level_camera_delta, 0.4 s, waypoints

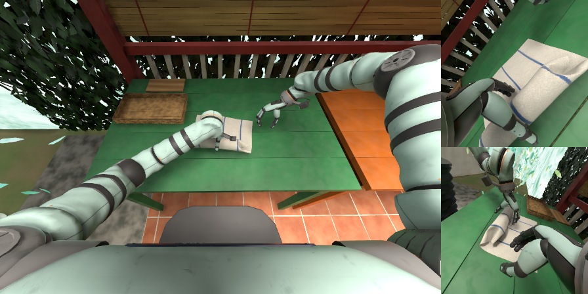R 197 497 406, -8 91 -40, -96 4 27, 34, tips 13 16 104, 17 62 105, 4 63 105. L -10 567 366, -3 98 -19, -13 -19 -97, 81, tips 12 9 104, 18 -88 105, 3 -88 106. Base. Head 0 55. Camera 607, 0 86 51, 100 0 0

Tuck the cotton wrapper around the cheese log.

R500500500500500500501t500499500i500500500m500501500 L499502496534500495499t500500500i500500500m500500500 B500500500 E500500
